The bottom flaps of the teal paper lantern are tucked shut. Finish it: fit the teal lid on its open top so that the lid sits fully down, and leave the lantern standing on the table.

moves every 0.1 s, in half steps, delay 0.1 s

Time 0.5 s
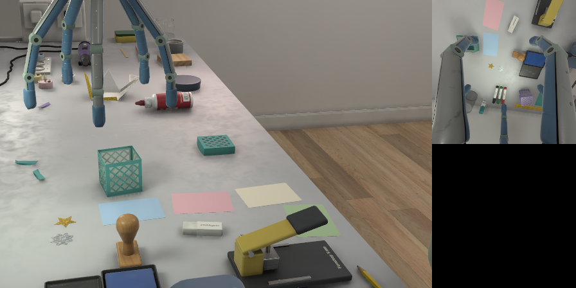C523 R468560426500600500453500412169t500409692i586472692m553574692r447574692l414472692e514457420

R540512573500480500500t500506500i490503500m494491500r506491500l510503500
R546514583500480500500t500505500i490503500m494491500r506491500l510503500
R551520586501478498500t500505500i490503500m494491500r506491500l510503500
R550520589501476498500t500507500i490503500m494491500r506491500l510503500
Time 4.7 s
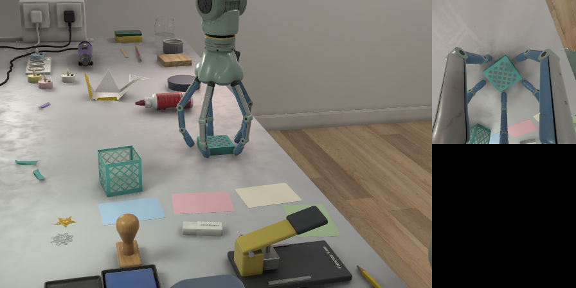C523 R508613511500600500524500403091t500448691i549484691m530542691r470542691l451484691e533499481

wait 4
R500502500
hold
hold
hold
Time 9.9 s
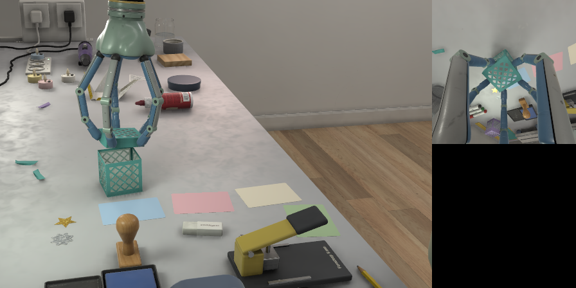C523 R467593467495599488538491408069t500457691i537488691m523532691r477532691l462488691e512492455

R498516495i490499498m500494499r500495499l509499498
R497514492i490499498m500494499r500495500l509499499
R498512490i490499498m500494499r500495500l509499499
R498510490i490499498m501494499r500495500l509499499
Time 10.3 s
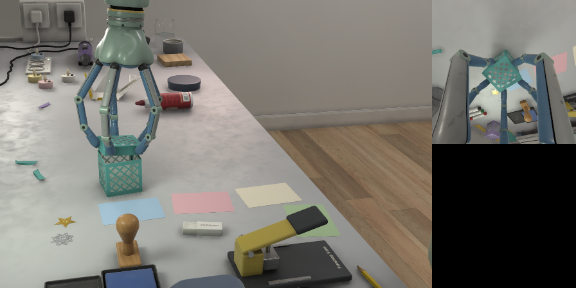C523 R466596466494599489538492408069t500457691i537488691m523532691r476532691l462488691e512494454

R496508489i490499498m501494499r500495499l509499498
R497510492503500499500i490499498m500494499r500494499l509499498
R498512495505500498500i491499498m500494499r500494499l509500498
R498514495509500495500i491499498m501494499r499494499l509499498
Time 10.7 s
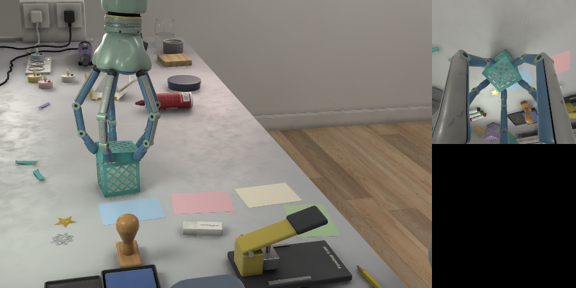C523 R465598464495599490538493408069t500458691i537488691m523532691r477532691l462488691e511495452

R499514497512500495500i491499498m500494499r499494499l509500498
R499514497513500495500i490500498m500494499r499494499l509499498
R499510497512500495500i490500499m500494500r499494500l509500499
R498506499508500497500i490500499m500494500r499494500l509500499
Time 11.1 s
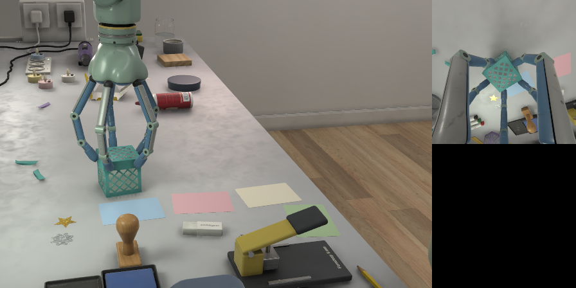C523 R466601464499600499538499408069t500457691i537488691m523532691r476532691l462488691e508498447

R500506500i490500499m500494500r499494500l509500499
R500504500i490500498m500494499r499494499l509500499e500508496
Ri490500498m500494499r499494499l509500499e500508496
R500498500i491500498m500494499r499494499l509500499
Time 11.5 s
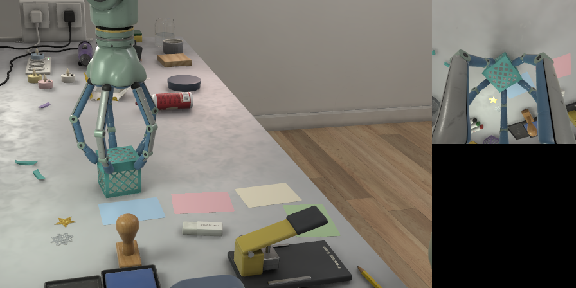C523 R465601464500600500538501408069t500457691i537488691m523532691r477532691l462488691e508498446

R500494500i491499498m501494499r499494499l509500498
R500492500i491499498m501494499r499494499l510500498
R499490502i490500498m500494499r499494499l509500498
Ri490500498m500494499r499494499l509500498
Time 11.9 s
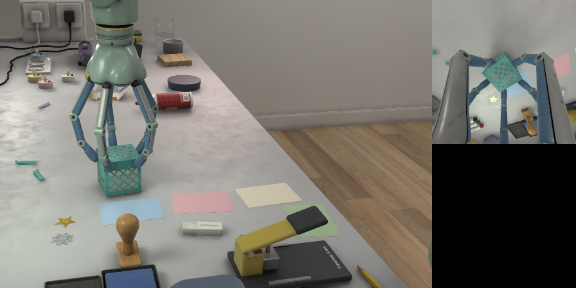C523 R465600464499600501538501408069t500457691i537488691m523532691r476532691l463488691e508496446

R500498500i490500498m500494499r499494499l509500498
Ri490500498m500494499r499494499l509500498
Ri490500498m500494499r499494499l509500498
Ri490500498m500494499r499494499l509500498
Ri490500498m500494499r499494499l509500498
R500504500i490500498m500494499r499494499l509500498
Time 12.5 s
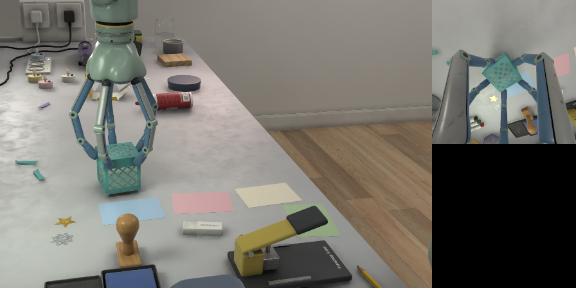C523 R465599464499600500538501408069t500457691i537488691m523532691r476532691l462488691e508496446

R500510500i490500499m500494500r499494500l509500499
R500510500i490500499m500494500r499494500l509500499
R500506500i490500499m500494499r499494500l509500499
Ri490500498m500494499r499494499l509500499
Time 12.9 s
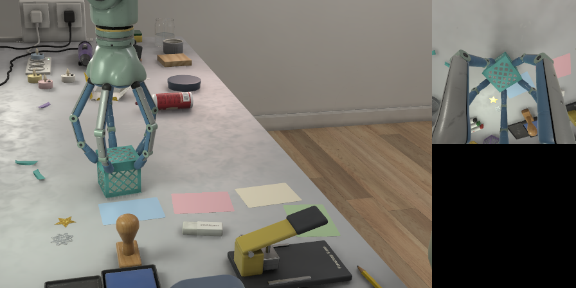C523 R465601464499600500538501407069t500457691i537488691m523532691r476532691l462488691e508498446

Ri490500498m500494499r499494499l509500499
Ri490500498m500494499r499494499l509500499
Ri491499498m500494499r499494499l510500498
Rt500507499i493500499m500495499r499495499l507500499
Rt500502500i498500500m500498500r500498500l502500500
Rt500499500i501500500m500501500r500501500l499500500
Rt500499500m501501500r499501500l499500500
Rt500499500i502499500m501502500r499502500l498499500
Rt500498500i502499500m502502500r498502500l498499500
Rt500494500i507498500m504506500r496505500l493498500
Rt500493500i509497500m505507500r495507500l492497500
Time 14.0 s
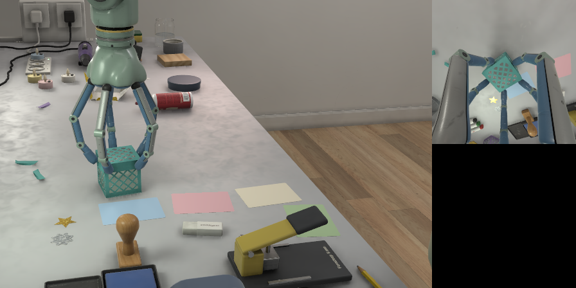C523 R466601464499600500538501408074t500455692i539487691m525534691r475534691l460487691e508498446

Rt500496500
hold
R500498500
R500488500
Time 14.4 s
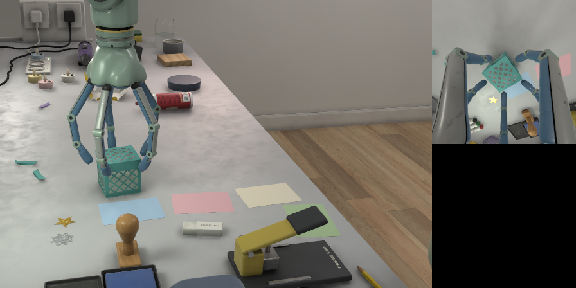C523 R465601464499600500538501408089t500449692i548484691m529541691r470541691l452484691e508498446

R500472500
R503450499
R505434498
R511418496
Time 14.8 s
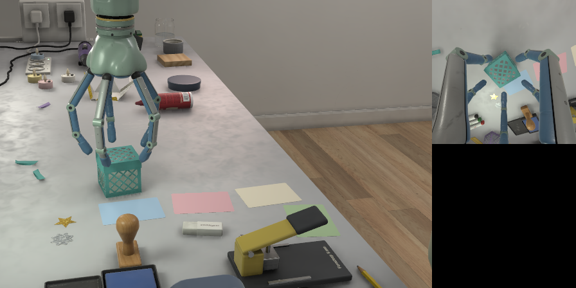C523 R466594464499600501538501407089t500449692i548484691m530541691r470541691l452484691e509488446

R521414493499500497500
R525426490
R528448489
R516472495
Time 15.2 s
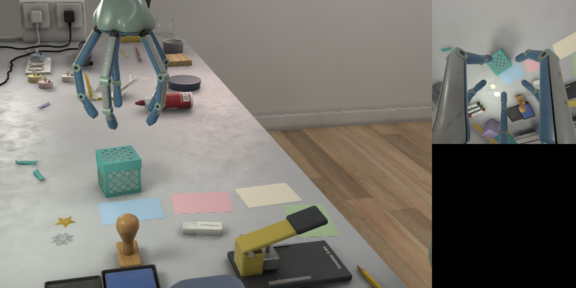C523 R470577462498600501538501407089t500449692i548484691m530541691r470541691l452484691e514471445

hold
hold
R498500499
hold
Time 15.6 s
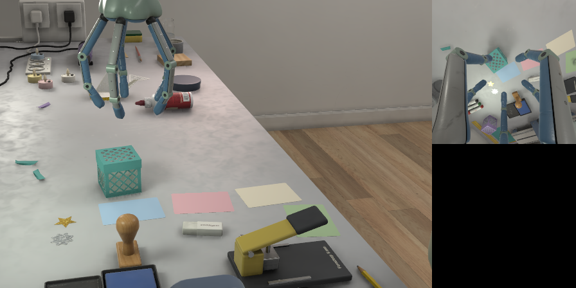C523 R472575462500600500538500407089t500449692i548484691m530541691r470541691l452484691e514470445

hold
hold
hold
hold
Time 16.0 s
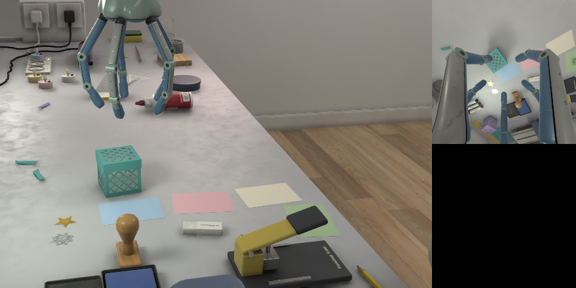C523 R472575462500600500538500407089t500449692i548484691m530541691r470541691l452484691e514470445

hold
hold
hold
hold
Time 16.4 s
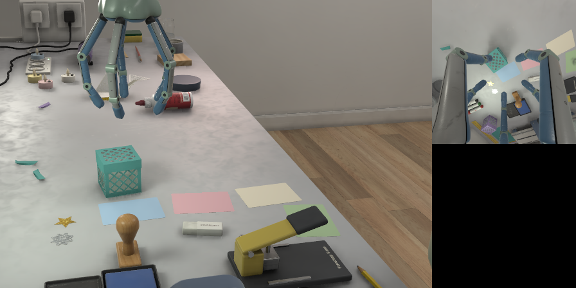C523 R472575462500600500538500407089t500449692i548484691m530541691r470541691l452484691e514470445

done
